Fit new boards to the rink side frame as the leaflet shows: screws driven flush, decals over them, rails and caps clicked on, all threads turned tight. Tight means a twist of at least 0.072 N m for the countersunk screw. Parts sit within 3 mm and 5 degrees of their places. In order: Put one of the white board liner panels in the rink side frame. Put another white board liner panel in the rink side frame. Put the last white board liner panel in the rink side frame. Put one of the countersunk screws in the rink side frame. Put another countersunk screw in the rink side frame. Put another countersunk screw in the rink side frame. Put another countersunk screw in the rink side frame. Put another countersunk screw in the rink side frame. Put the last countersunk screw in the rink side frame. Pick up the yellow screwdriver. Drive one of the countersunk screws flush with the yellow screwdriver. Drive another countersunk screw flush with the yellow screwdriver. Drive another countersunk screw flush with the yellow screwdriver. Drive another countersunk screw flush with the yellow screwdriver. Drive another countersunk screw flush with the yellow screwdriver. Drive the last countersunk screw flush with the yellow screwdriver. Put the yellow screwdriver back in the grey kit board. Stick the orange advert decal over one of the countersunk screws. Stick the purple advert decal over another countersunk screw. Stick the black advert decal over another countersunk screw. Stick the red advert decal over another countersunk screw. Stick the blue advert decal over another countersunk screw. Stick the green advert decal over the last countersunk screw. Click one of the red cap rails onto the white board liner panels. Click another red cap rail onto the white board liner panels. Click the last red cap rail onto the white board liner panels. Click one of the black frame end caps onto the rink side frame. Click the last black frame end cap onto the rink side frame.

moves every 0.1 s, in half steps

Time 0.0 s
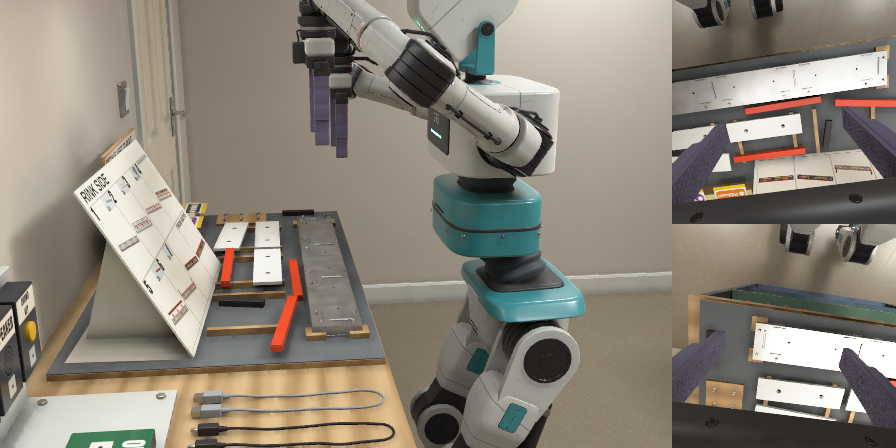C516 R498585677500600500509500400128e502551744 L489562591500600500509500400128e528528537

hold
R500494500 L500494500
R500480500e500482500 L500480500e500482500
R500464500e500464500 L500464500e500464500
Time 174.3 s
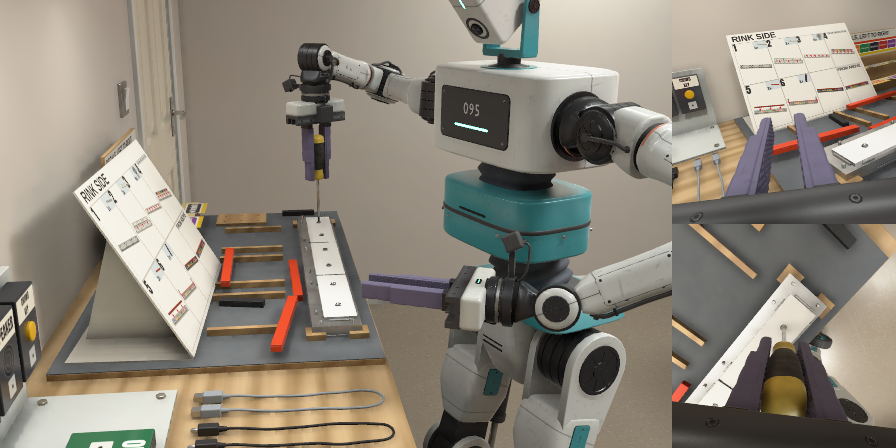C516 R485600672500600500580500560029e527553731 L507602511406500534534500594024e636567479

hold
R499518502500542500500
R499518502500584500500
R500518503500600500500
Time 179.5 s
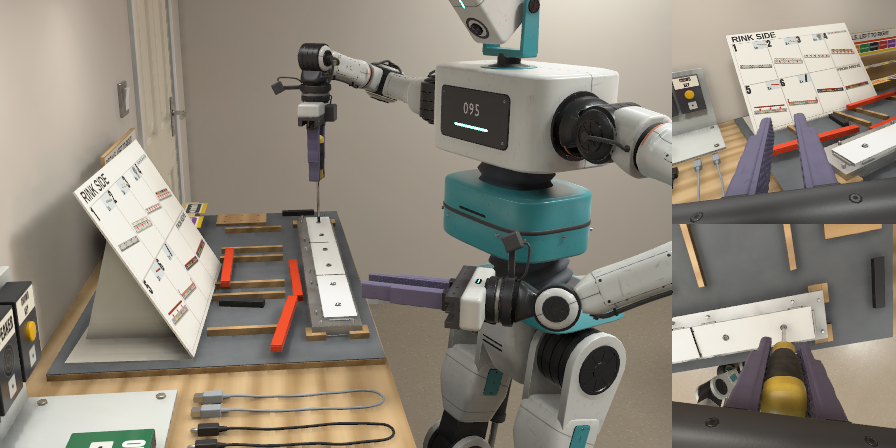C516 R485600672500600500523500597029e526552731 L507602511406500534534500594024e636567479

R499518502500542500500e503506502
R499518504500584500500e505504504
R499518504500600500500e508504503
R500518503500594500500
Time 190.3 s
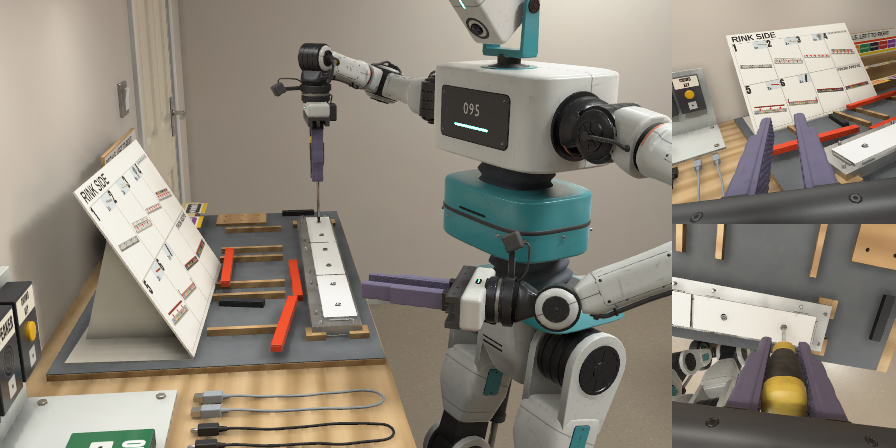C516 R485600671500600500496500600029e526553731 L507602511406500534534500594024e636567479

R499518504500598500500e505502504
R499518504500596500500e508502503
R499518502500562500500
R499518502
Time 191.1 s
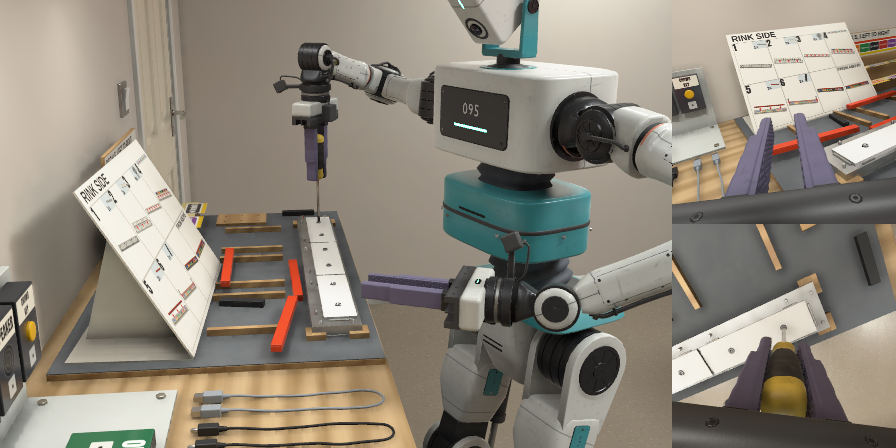C516 R485599672500600500547500589029e526553731 L507602511406500534534500594024e636567479

R500476500500472500500
R501486498500454500500
R501494498500438500500
R500498500500428500500
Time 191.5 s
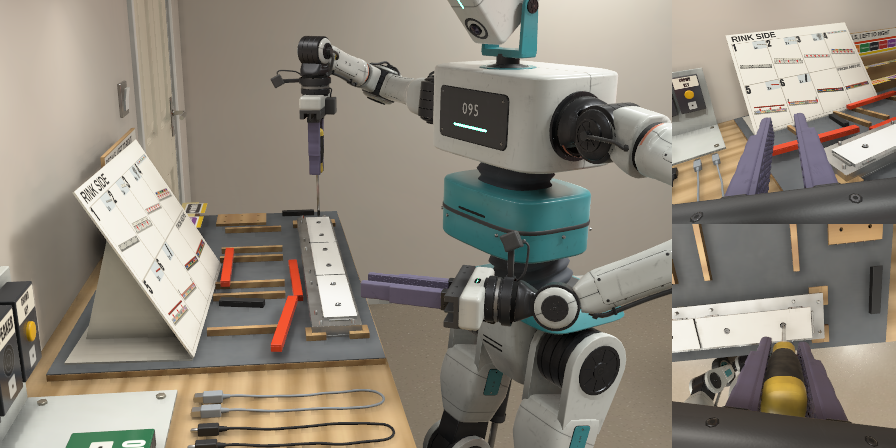C516 R485596672500600500516500599029e525553730 L507602511406500534534500594024e636566479

R503498500500424500500
R503496500500422500500
R501496498500420500500
R500496500500422500500
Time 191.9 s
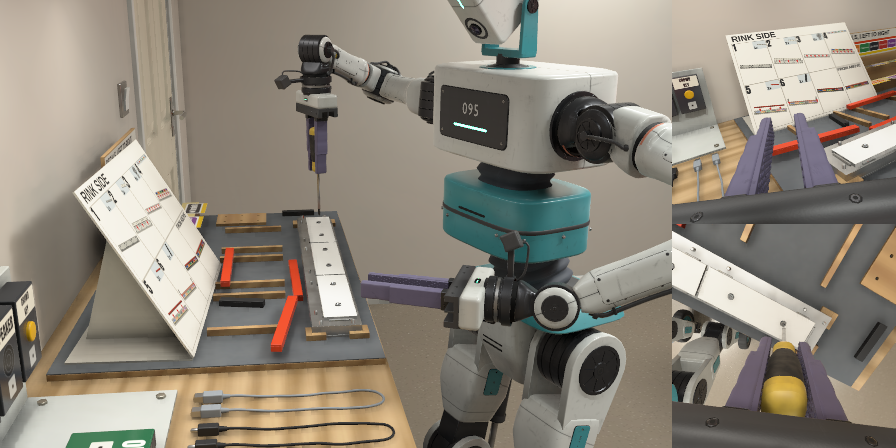C516 R485595672500600500452500587029e525553730 L507602511406500534534500594024e636566479

R500496500500422500500
R501496498500422500500e494504501
R501498498500420500500
R502498501500420500500
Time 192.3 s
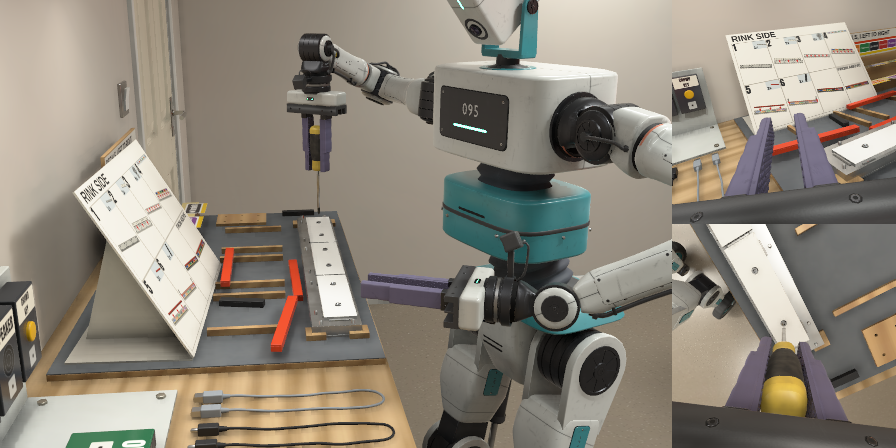C516 R485594672500600500411500545029e525553730 L507602511406500534534500594024e636567479

R502496501500422500500
R503496500500422500500
R501496498500422500500
R501496498500422500500
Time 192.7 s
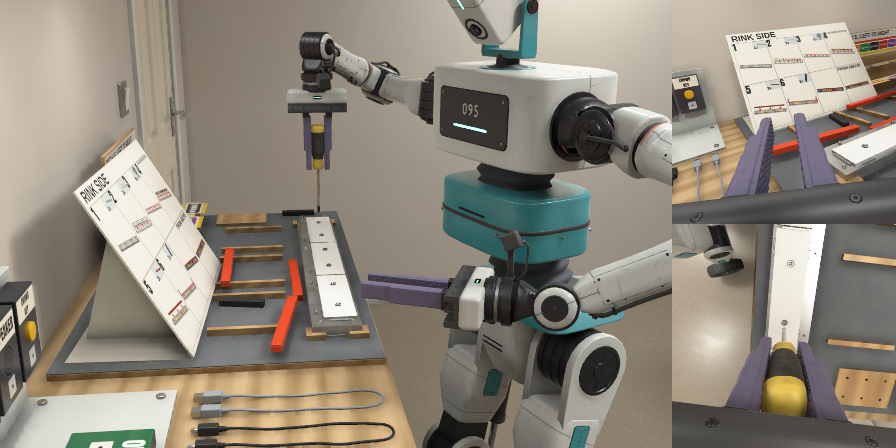C516 R486593671500600500401500488029e525553730 L507602511406500534534500594024e636567479

R500496500500420500500
R502498501500420500500e494506498 Le500498500
R503498500500424500500
R501496498502428501500
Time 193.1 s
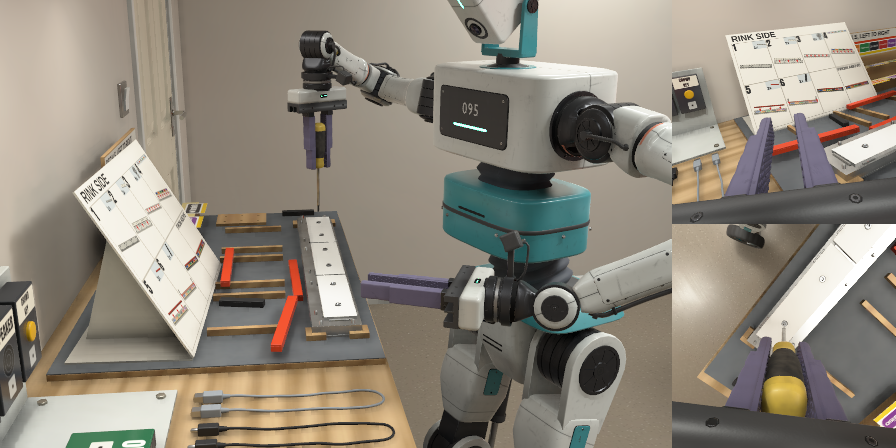C516 R486593671500600499420499441029e524554730 L507602511406500534534500594024e636566479

R500496500503438500500
R500498500500452500500
R500498500500466500500
R502498501500478500500
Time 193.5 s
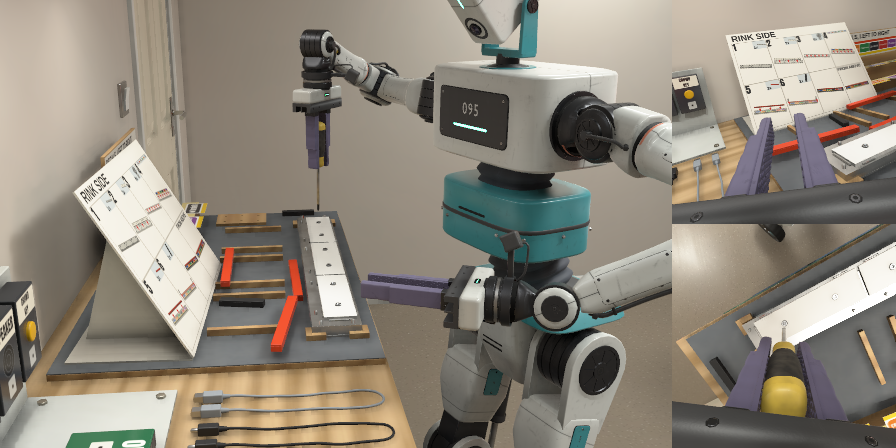C516 R486592671500600500449500414029e524554730 L507602511406500534534500594024e636566479

R500500500500490500500
hold
R500500500
hold
R500502500500498500500
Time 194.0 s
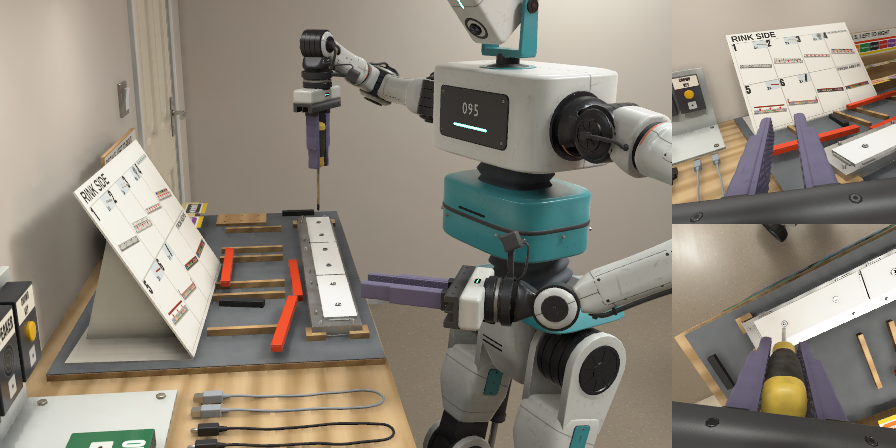C516 R486592671500600500452500413029e524554730 L507602511406500534534500594024e636566479

R501512498500490500500
R503524500500484500500
R503526500500484500500
R501522498500488500500
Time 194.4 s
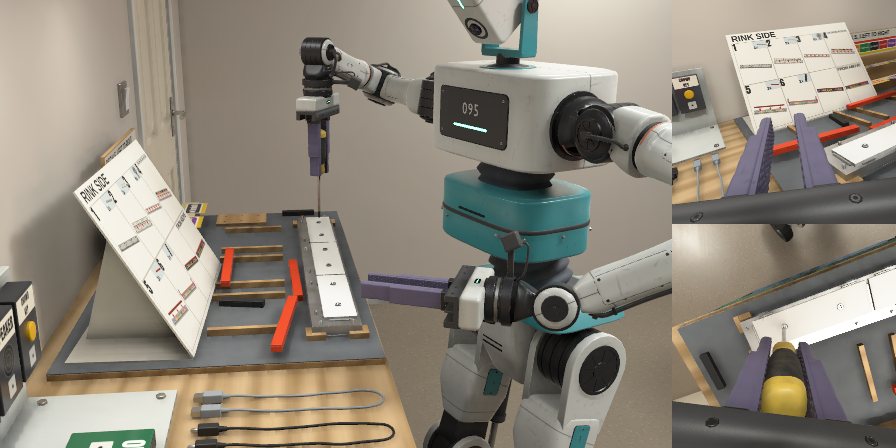C516 R486597671500600500461500408029e525554731 L507602511406500534534500594024e636566479

R500520500500494500500
R500518500500506500500
R498510499500544500500
R500506497500582500500
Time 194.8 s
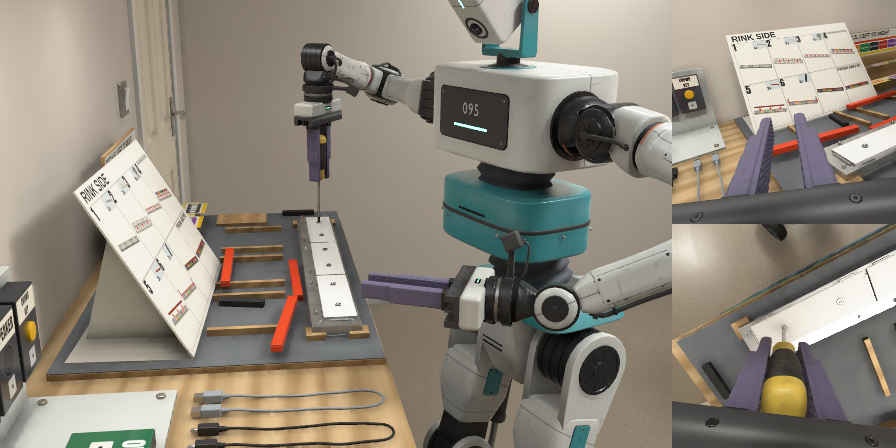C516 R486600671500600500443500418029e526554731 L507602511406500534534500594024e636566479

R497506498500602500500e497502500
R497506498498606499500
R496506499498606499500
R496506499500606500500
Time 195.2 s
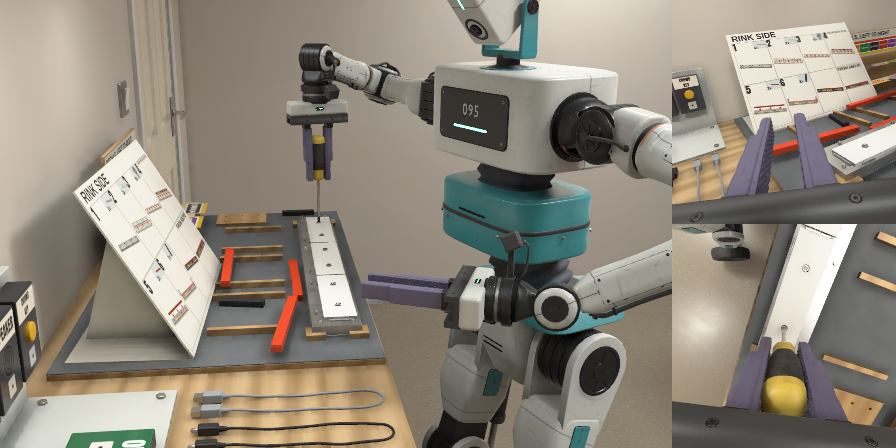C516 R486600671500600500402500482029e526554731 L507602511406500534534500594024e636566479

R496506499500608500500
R497506500500608500500
R497506500500606500500e502506501 Le502500501
R496506502500606500500
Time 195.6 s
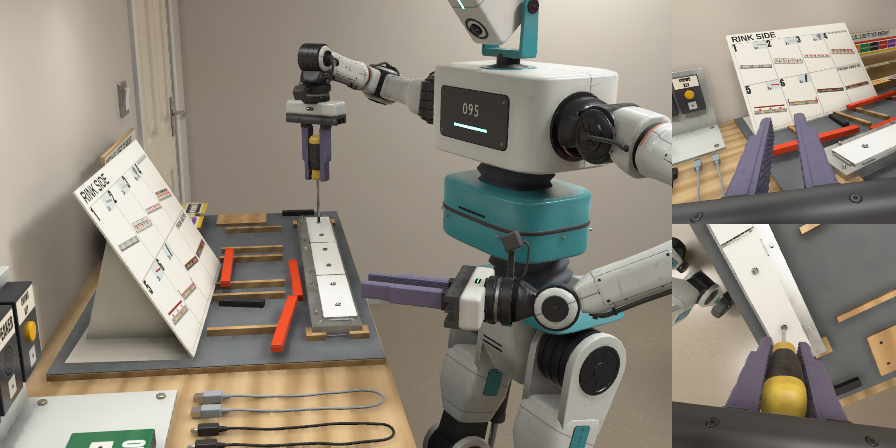C516 R485600671500600500418500558029e525553730 L507602511406500534534500594024e636567479

R496506502500606500500
R498506503500608500500
R498506503499608502500
R499506504499606502500
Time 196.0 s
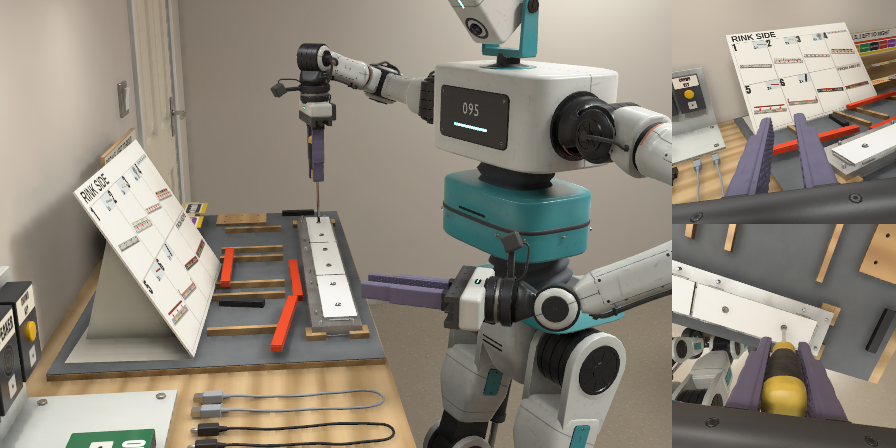C516 R485600671500600500484500599029e526553731 L507602511406500534534500594024e636567479

R499506504500606500500
R499506504500608500500e500502503
R500506503500608500500
R500506503500606500500
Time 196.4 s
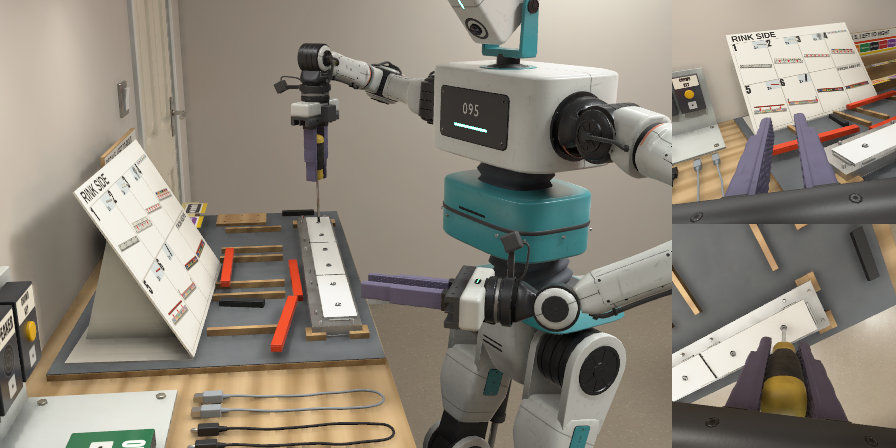C516 R485600672500600499560501580029e527553731 L507602511406500534534500594024e636567479

R500506503500606500500
R502506501501606498500e500502503
R503506502500606500500
R503506502500600500500
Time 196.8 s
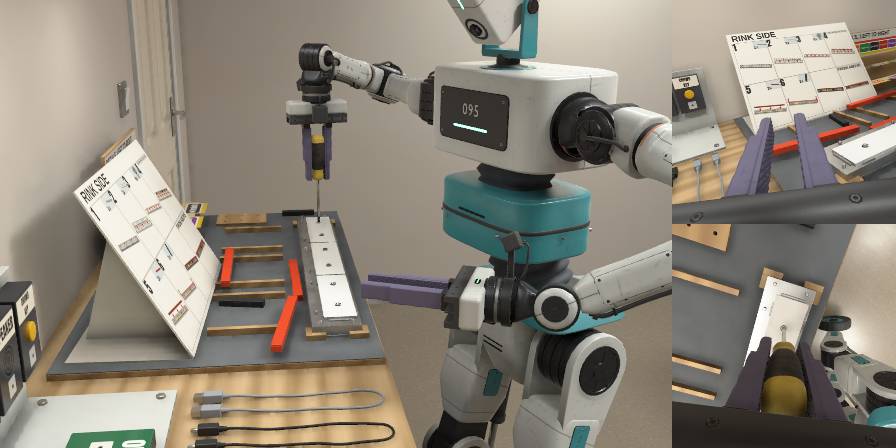C516 R485600672500600500599501515029e528553731 L507602511406500534534500594024e636567479

R502506501500564500500
hold
R500506500501504498500
hold
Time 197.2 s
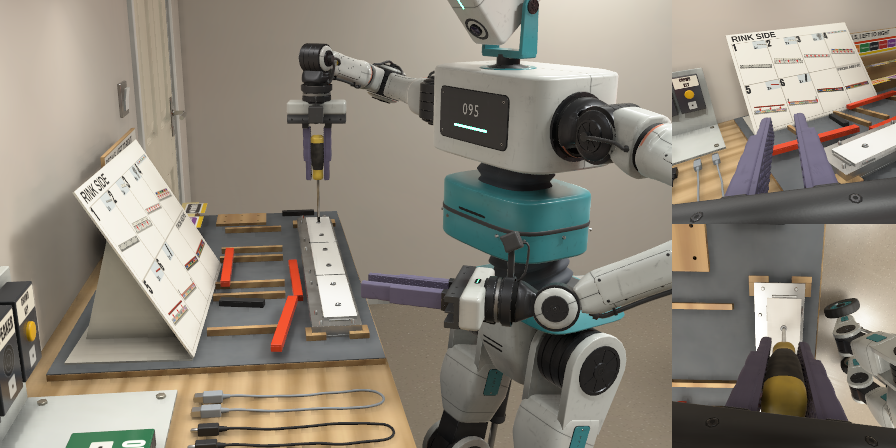C516 R485600672500600500600500496029e528553731 L507602511406500534534500594024e636567479

hold
R499498502500490500500
R499494502500472500500
R497492500500440500500
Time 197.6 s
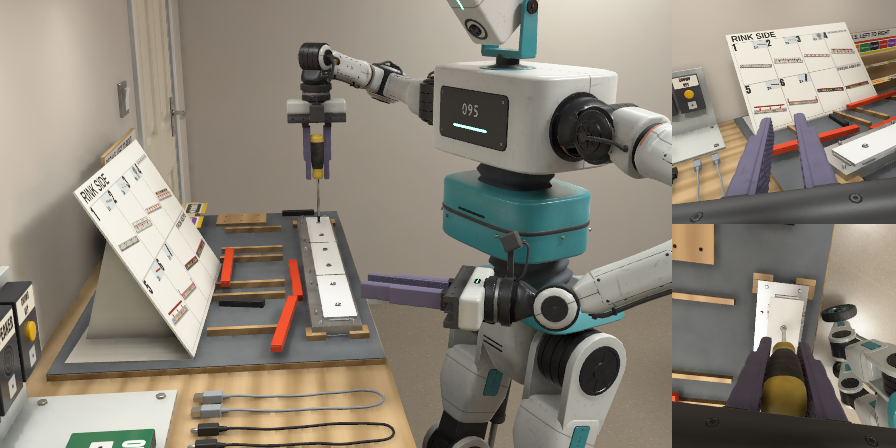C516 R485599673500600500599500511029e528553731 L507602511406500534534500594024e636567479

R498494499502412501500
R497498498500400500500e493504500
R497500498500396500500
R497500498500396500500
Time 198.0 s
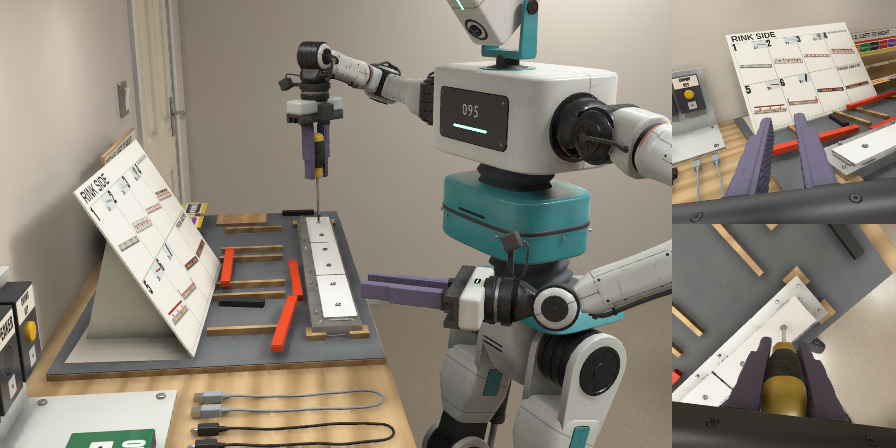C516 R485599672500600500565500576029e526553731 L507602511406500534534500594024e636567479

R500500497500396500500
R500500497500396500500
R500500497500396500500
R501500496500396500500e496506499 Le502500501
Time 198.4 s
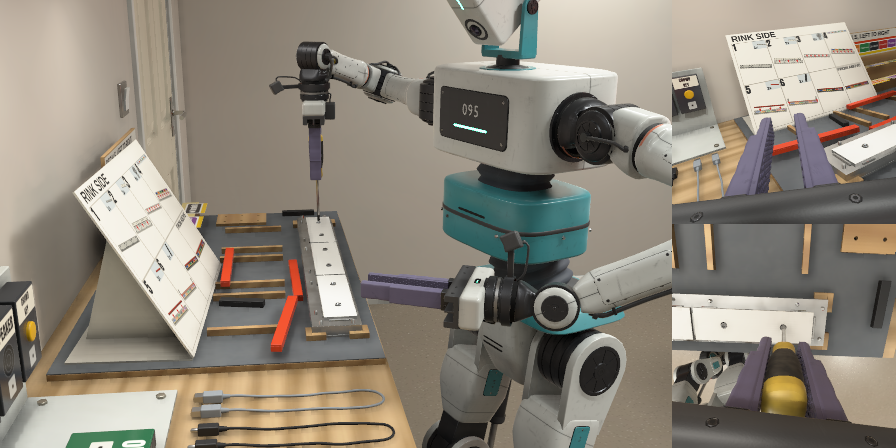C516 R485599672500600500502500600029e526553731 L507602511406500534534500594024e636567479

R501500496500396500500
R500500497499396502500
R502500497500396500500
R504498498500396500500
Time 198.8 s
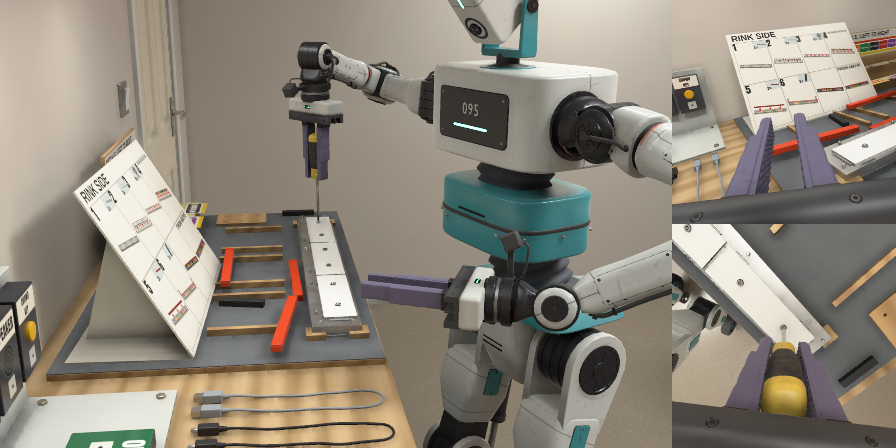C516 R485599671500600500431500572029e525553730 L507602511406500534534500594024e636567479

R504500498500396500500
R503500500500396500500
R503500500500396500500e497504500
R504500501500396500500
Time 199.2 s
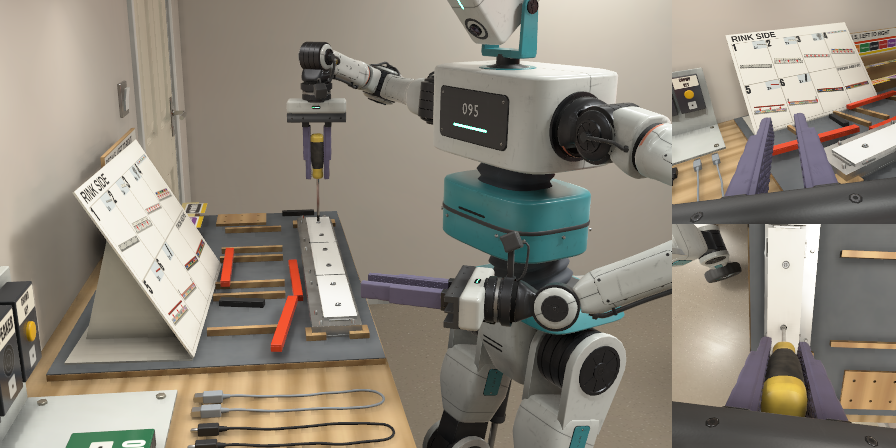C516 R485599671500600500400500502029e525553731 L507602511406500534534500594024e636567479

R504500501501394498500
R503500502501394498500
R502500501500396500500
R503498502500396500500e502508501 Le502500501
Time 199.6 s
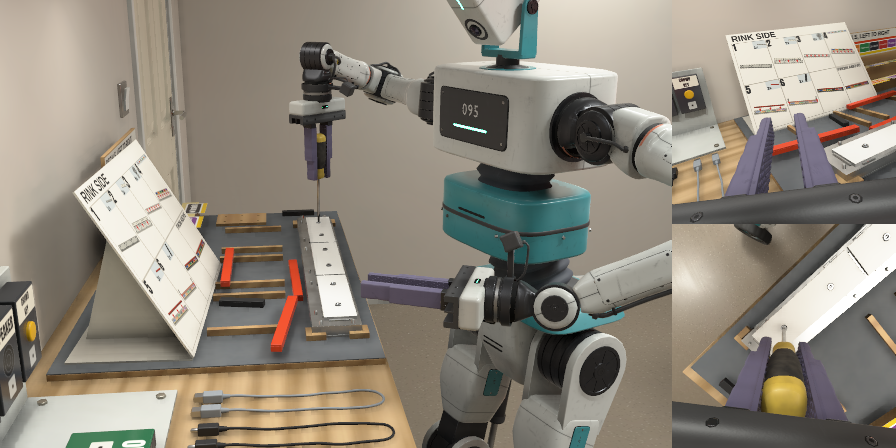C516 R486599671500600500435500424029e526553731 L507602511406500534534500594024e636567479

R502498504500396500500
R500500503500396500500
R500502503500404500500
R499504502500440500500
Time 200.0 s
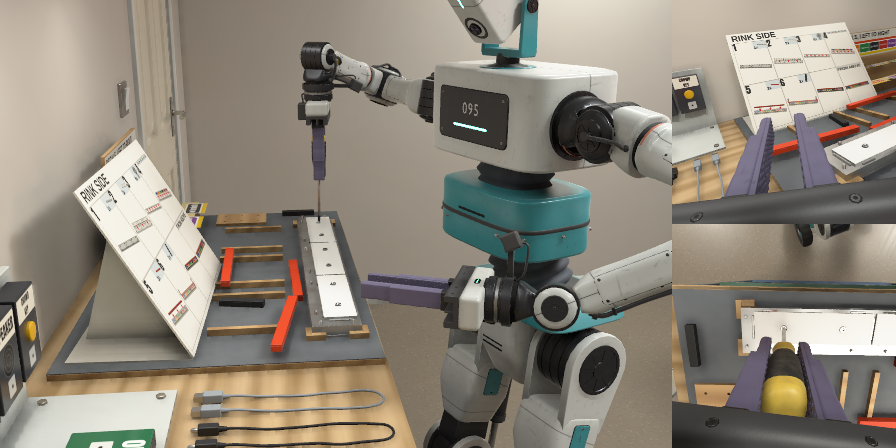C516 R487599672500600500502500400029e527554731 L507602511406500534534500594024e636567479

R500508500500486500500
R501508498500540500500
R500506497500584500500
R500506497500604500500
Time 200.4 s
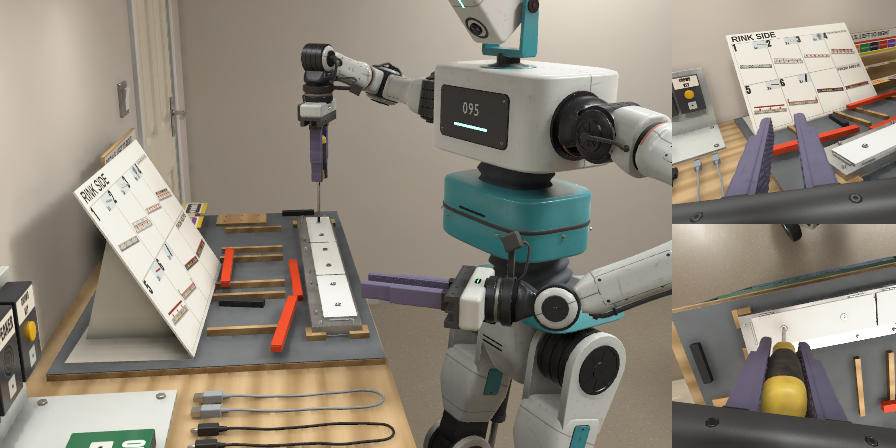C516 R486600671500600500474500403029e527554731 L507602511406500534534500594024e636567479

R498506496500608500500e496502499
R497506498498608499500
R497506498498608499500
R497506498500608500500
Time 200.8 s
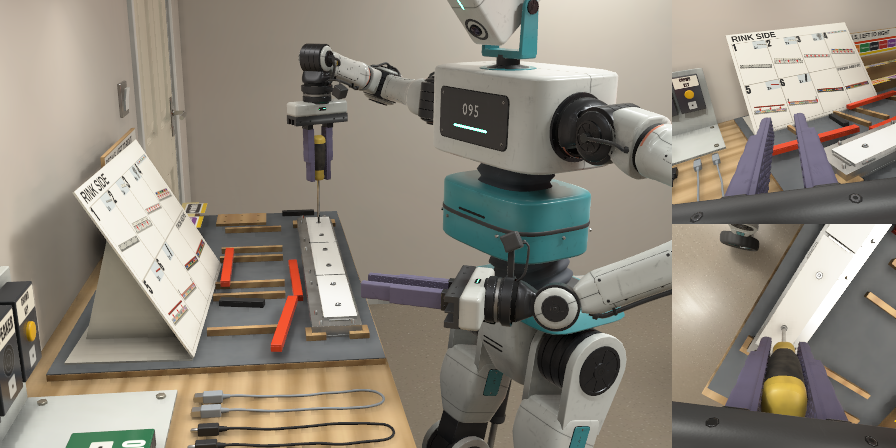C516 R486600671500600500413500451029e526554731 L507602511406500534534500594024e636567479

R497506498500608500500
R497506500500608500500
R497506500499608502500e502506501 Le502500501
R496506502499608502500
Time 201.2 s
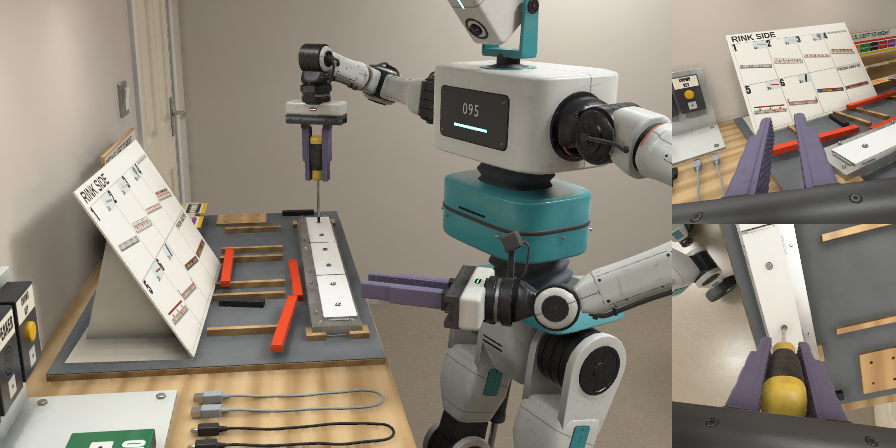C516 R485600671500600500407500538029e525554730 L507602511406500534534500594024e636567479

R496506502498608499500
R496506502500610500500
R498506503500610500500
R498506503499608502500
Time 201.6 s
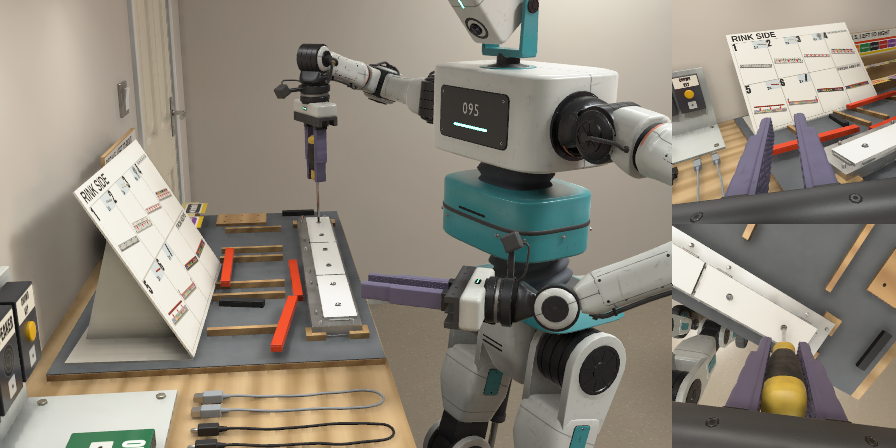C516 R485600671500600500463500593029e525553731 L507602511406500534534500594024e636567479

R499506504499608502500
R499506504500608500500e503502502
R499506504500608500500
R500506503500608500500
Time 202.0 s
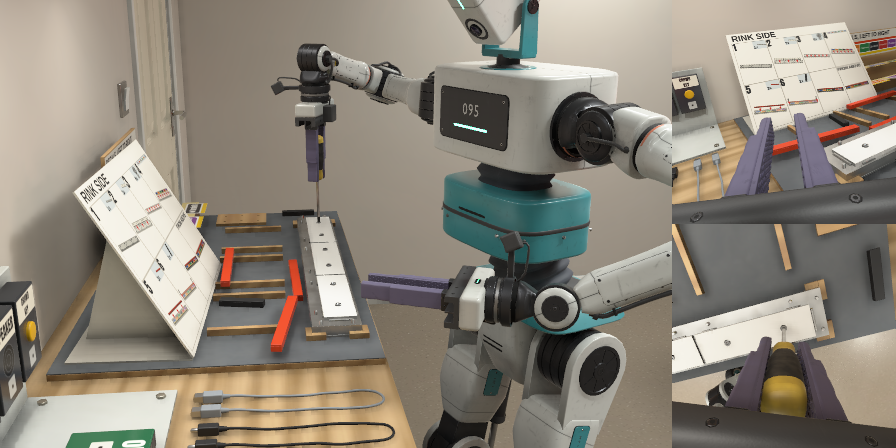C516 R485600672500600499541501591029e527553731 L507602511406500534534500594024e636567479

R500506503500608500500
R500506503500608500500e500500503
R502506501500610500500
R503506502500610500500
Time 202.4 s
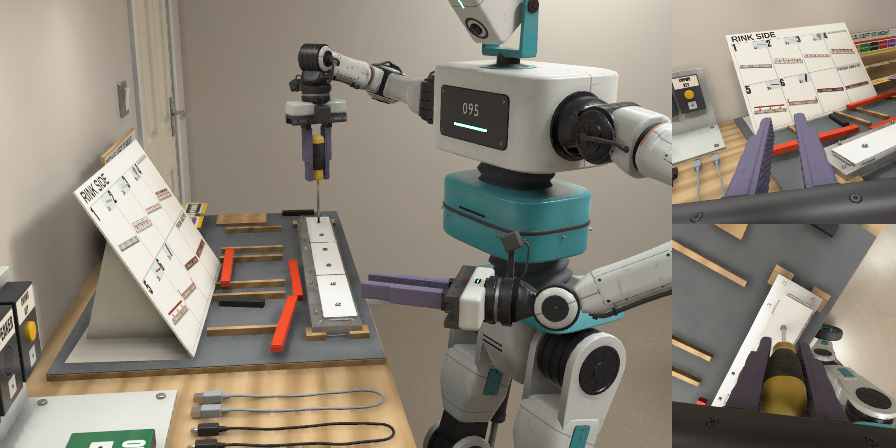C516 R485600672500600500594500534029e527553731 L507602511406500534534500594024e636567479

R503506502500600500500
R502506501500564500500
hold
hold
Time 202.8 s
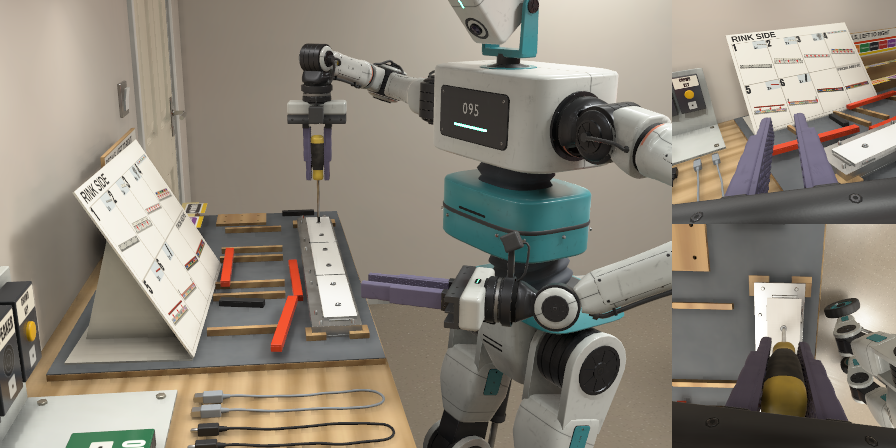C516 R486600672500600500600500496029e528552731 L507602511406500534534500594024e636567479

hold
R500498500501490498500
R499494502500474500500
R497492500500442500500e493506500
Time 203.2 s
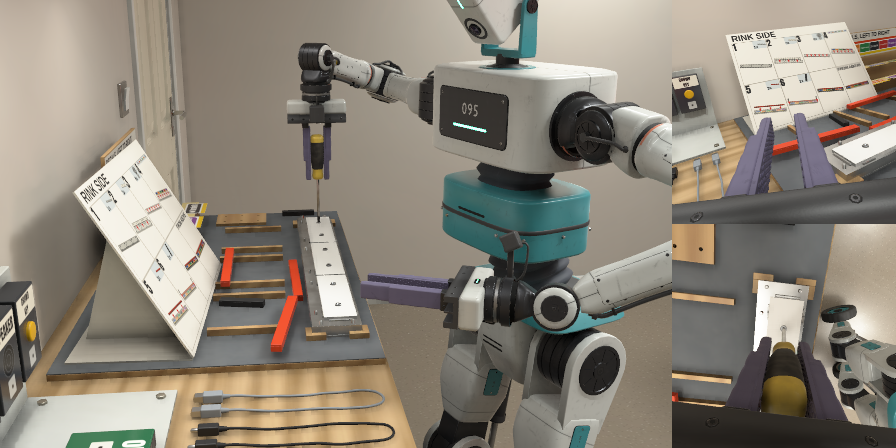C516 R485599673500600500599500511029e528552731 L507602511406500534534500594024e636567479

R498494499500412500500e491506499
R497498498502398501500
R497500498500396500500
R497500498500396500500
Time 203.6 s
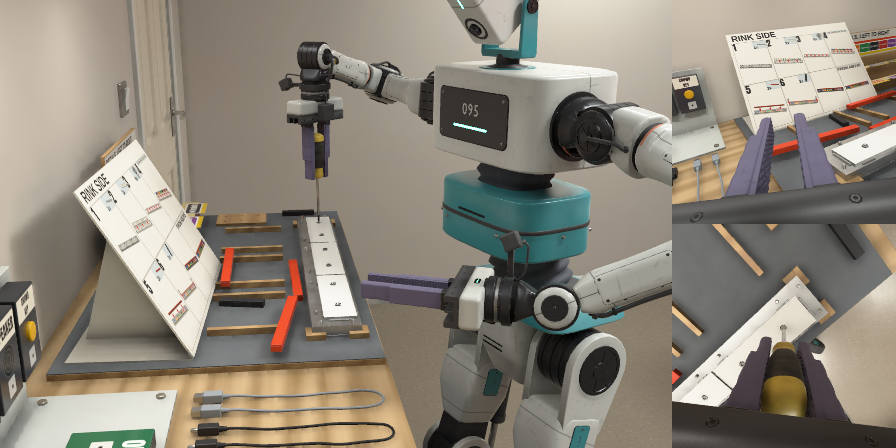C516 R485599672500600500564500577029e526553731 L507602511406500534534500594024e636567479

R498500496500396500500
R500500497500396500500
R500500497500396500500e498506499 Le500498500
R500500497499396502500
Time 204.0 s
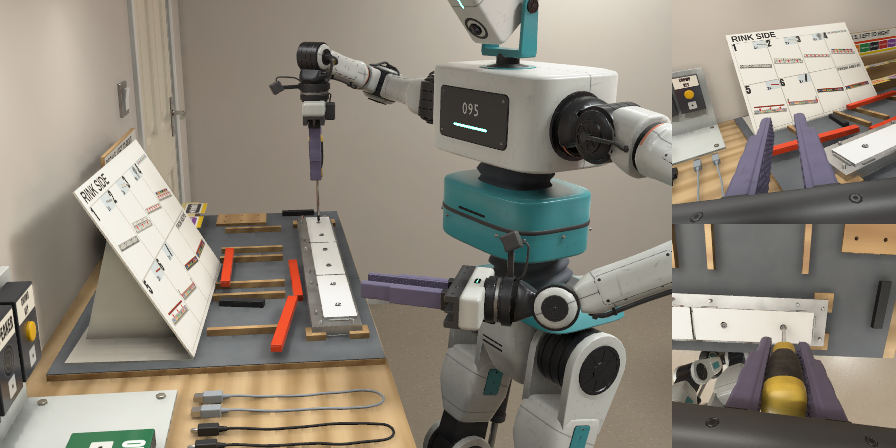C516 R485599672500600500501500600029e525553731 L507602511406500534534500594024e636567479

R501500496500396500500
R502500497500396500500
R502500497500396500500
R504500498500396500500
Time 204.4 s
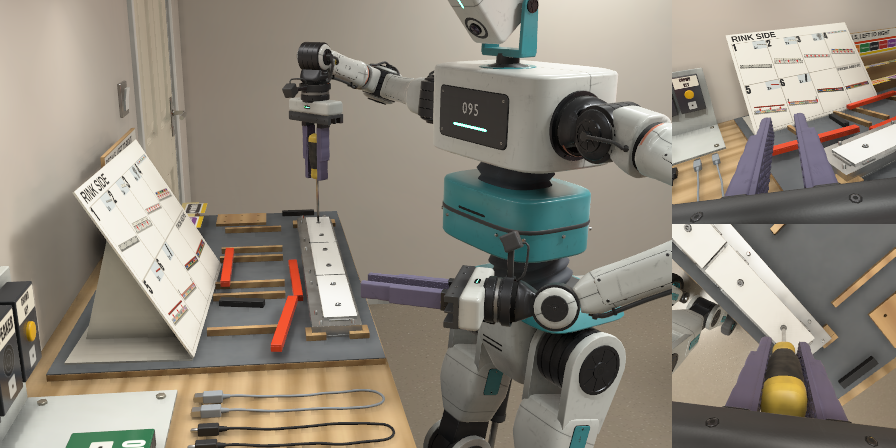C516 R485599671500600500424500565029e525553730 L507602511406500534534500594024e636567479

R504500498500396500500e497504500
R503500500500396500500
R503498500500396500500
R504498501500396500500
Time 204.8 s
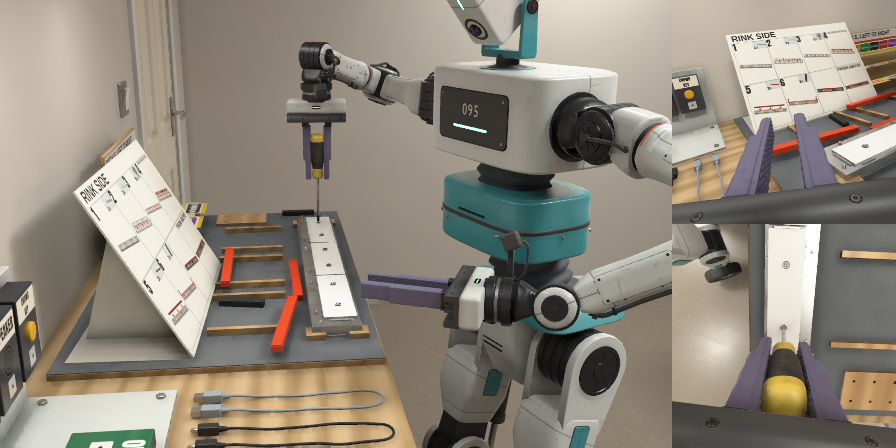C516 R486599670500600500400500492029e525554731 L507602511406500534534500594024e636567479

R504500501501396498500
R503500502501396498500
R503500502500396500500e500508500 Le500498500
R503500502500396500500
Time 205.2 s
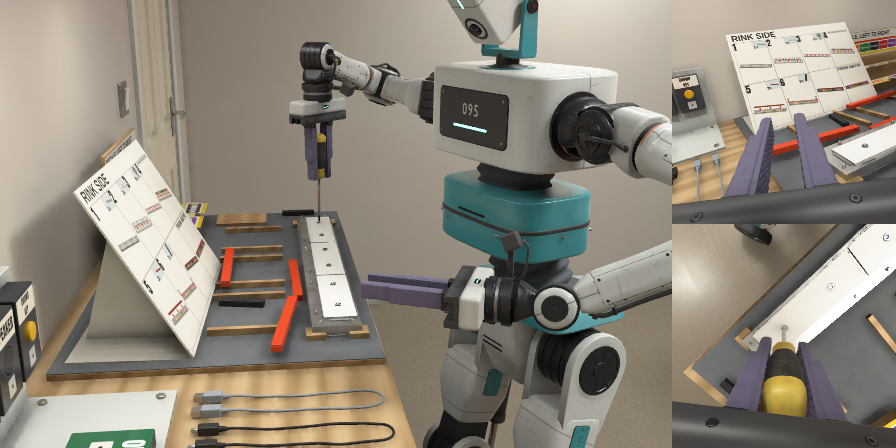C516 R486599671500600500435500424029e526554731 L507602511406500534534500594024e636567479

R500500503500396500500
R500500503500396500500
R500500503500402500500
R500504503500438500500
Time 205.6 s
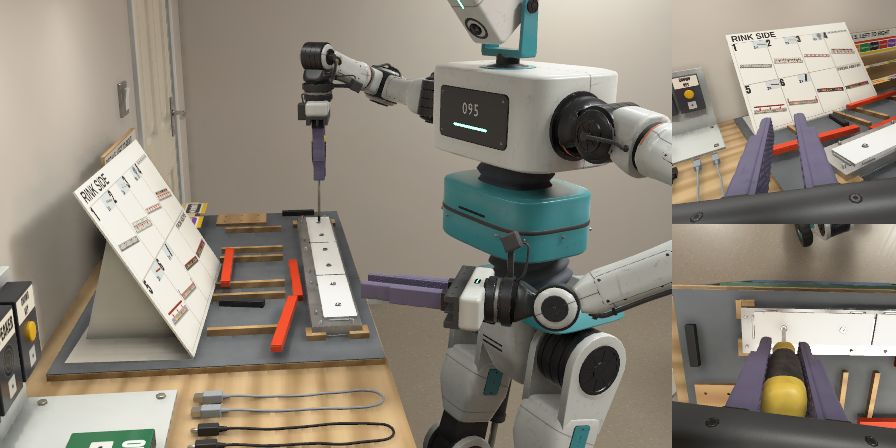C516 R487599672500600500502500400029e526554731 L507602511406500534534500594024e636567479

R499510502500486500500
R498508499500542500500
R501506496500584500500
R500506497500604500500e496502499
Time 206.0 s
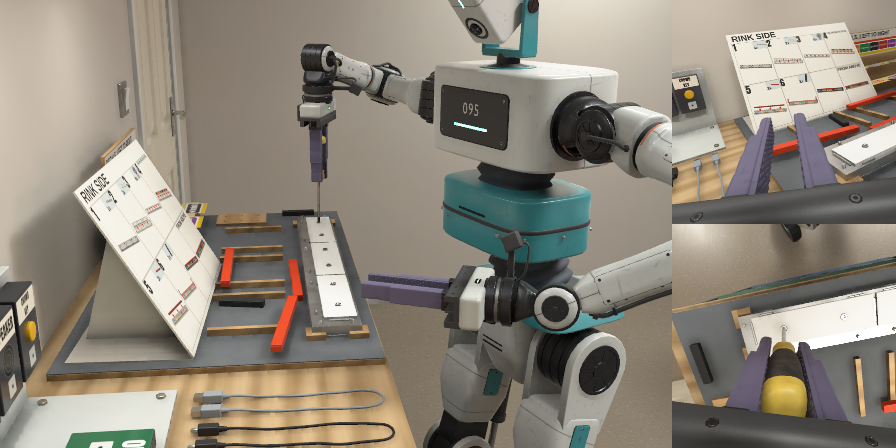C516 R486600671500600500465500406029e527554731 L507602511406500534534500594024e636567479

R500506497500608500500
R497506498498608499500
R497506498498608499500
R497506498500608500500
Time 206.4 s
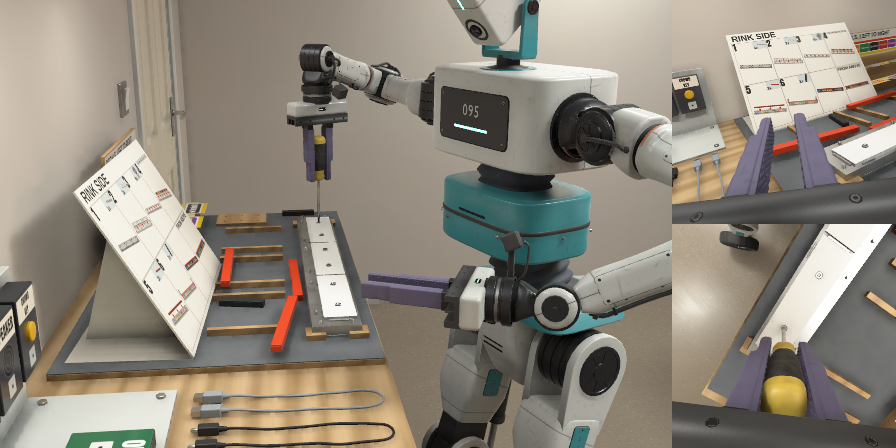C516 R486600671500600500408500460029e526554731 L507602511406500534534500594024e636567479

R497506498500608500500
R497506500500608500500e500504500 Le502500501
R497506500500608500500
R496506502500608500500
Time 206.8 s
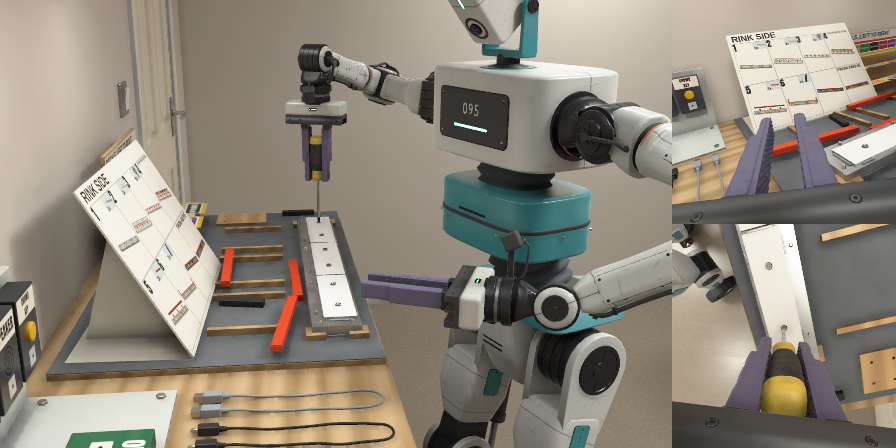C516 R485600671500600500404500529029e525554730 L507602511406500534534500594024e636567479

R496506502500608500500
R498506503500608500500
R498506503499608502500
R498506503500608500500e503502502
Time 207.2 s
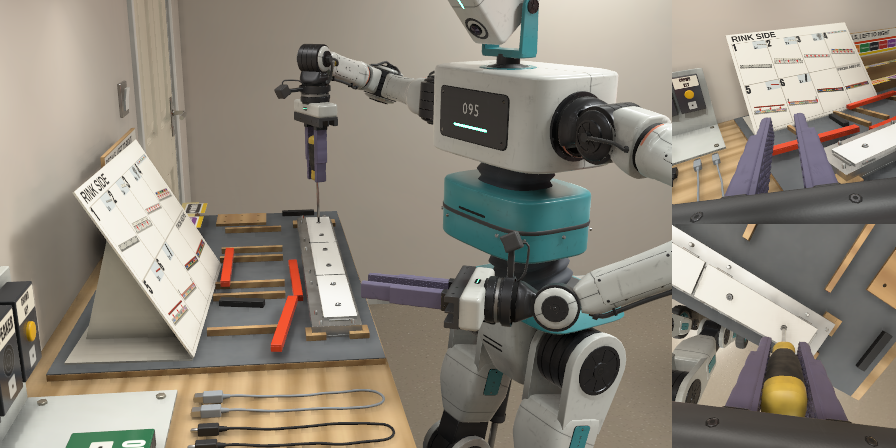C516 R485600671500600500463500593029e526553731 L507602511406500534534500594024e636567479

R498506503500608500500
R499506504500608500500
R500506503500608500500
R500506503502610501500e504504501 Le502500501
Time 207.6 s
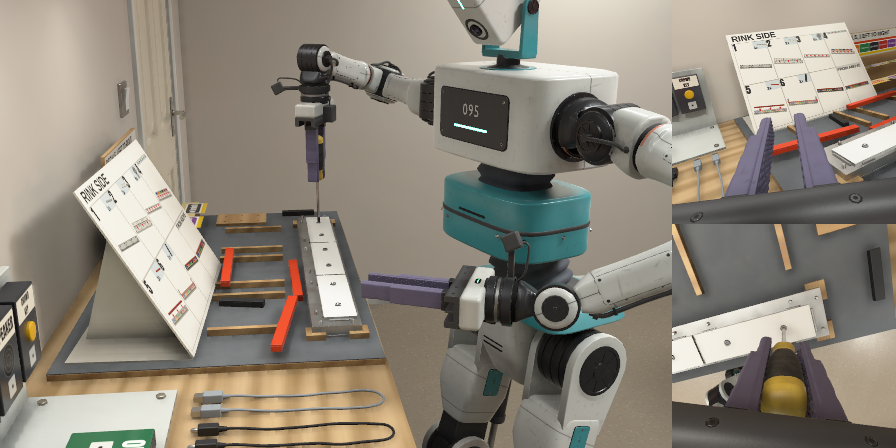C516 R485600672500600500541500591029e527553731 L507602511406500534534500594024e636567479

R500506503500608500500
R502506504500608500500
R503506502500608500500
R503506502500608500500
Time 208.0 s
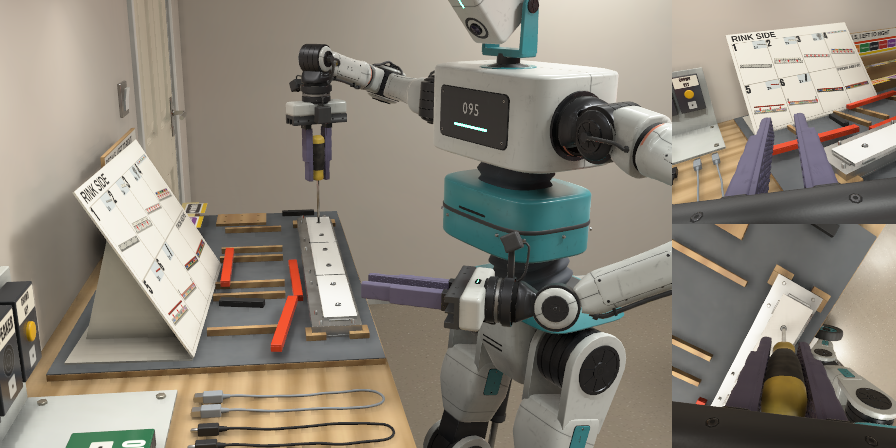C516 R485600672500600500594501534029e528553731 L507602511406500534534500594024e636567480

R502506501501602498500
R502506501501564498500
R500506500500524500500
hold
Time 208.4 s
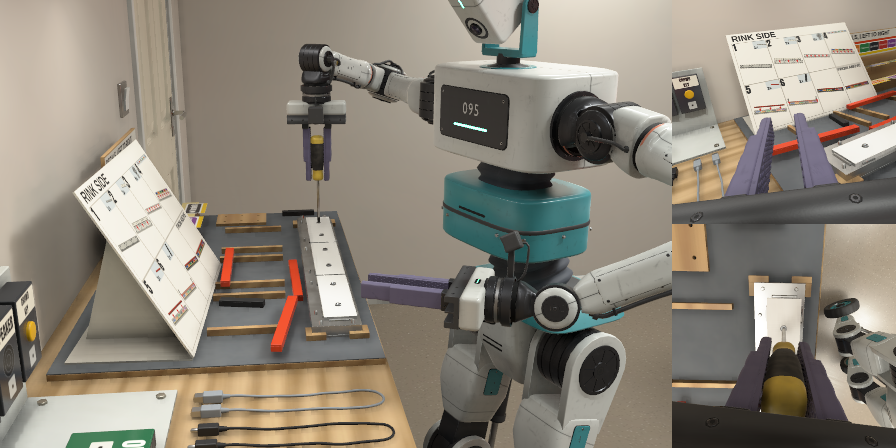C516 R486600672500600500600500496029e528552731 L507602511406500534534500594024e636567479

hold
R500498500500490500500e494506501
R499494502500472500500e494508498
R497492500500440500500
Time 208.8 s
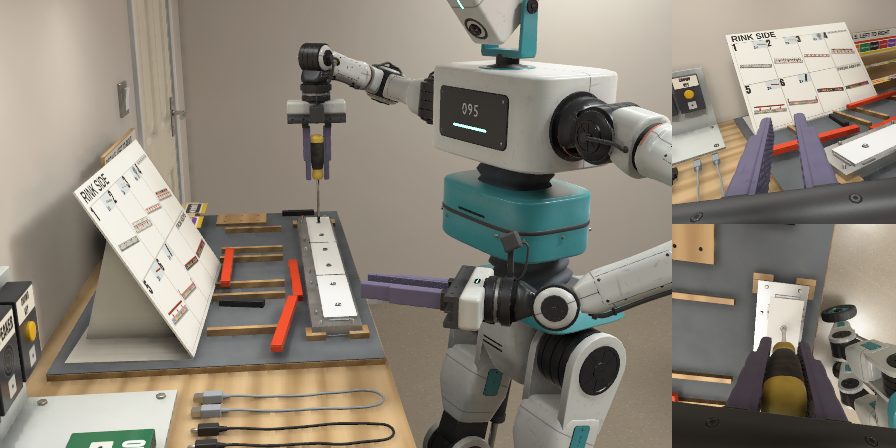C516 R485599673500600500599500512029e527553731 L507602511406500534534500594024e636567479

R498496499502412501500
R498498499502400501500
R497500498500396500500
R497500498500396500500
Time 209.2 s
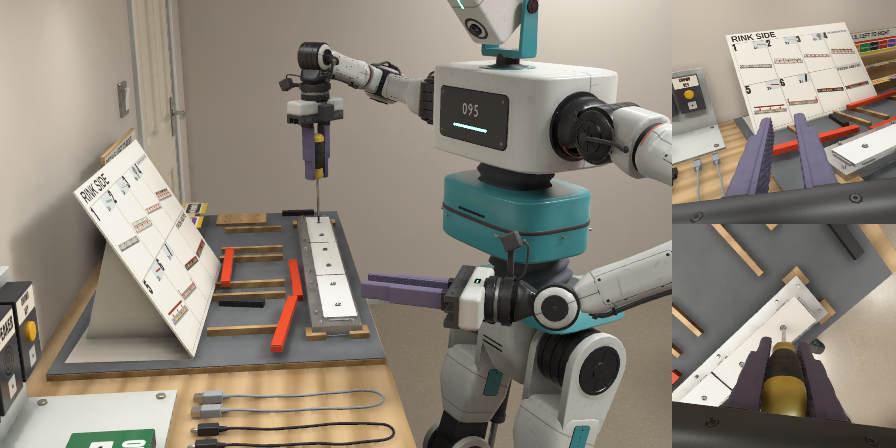C516 R485599672500600500572500570029e526553731 L507602511406500534534500594024e636567479

R498500496500396500500
R500500497500396500500
R500500497500396500500e496506499
R500500497500396500500
